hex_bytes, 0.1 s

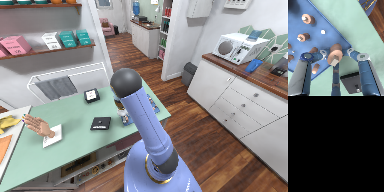R -154 692 411, 0 100 0, -76 0 -65, 36, tips 0 -27 147, 22 13 147, -22 13 147. Base. Camera 731, 0 72 69, 100 0 0

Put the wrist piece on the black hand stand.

800800800800800800DF080084E7DA7A37CC7CC85D7CD7CC800800800
